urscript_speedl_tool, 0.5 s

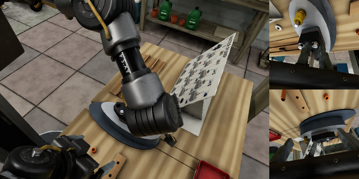R -87 476 160, 35 81 47, -80 0 60, 110. L 43 521 291, -22 88 41, -88 0 -47, 22. Base. Camera 1468, 4 77 63, 100 -5 0

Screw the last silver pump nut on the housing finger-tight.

speedl(in_tool([0.000, 0.000, 0.000, 0.00, 0.00, 0.00]), a=5) # right
rq_move(1) # right
speedl(in_tool([0.000, 0.001, 0.001, -0.35, 0.00, -0.66]), a=5) # left
rq_move(204) # left
set_base([0.000, 0.000, 0.000])
